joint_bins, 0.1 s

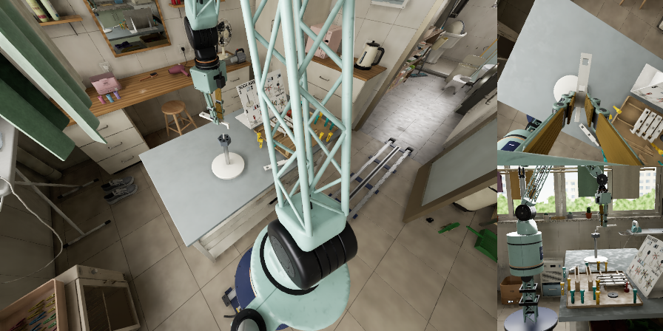R joints 12 24 116 -2 38 -32, 663 -145 1147, 2 -3 -100, 36 -93 3, 25. Torso joints 221. Base. Camera 38 164 1643, 48 -38 -79, -62 -78 0

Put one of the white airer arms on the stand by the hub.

124 128 129 128 127 130 0 128 128 128 128
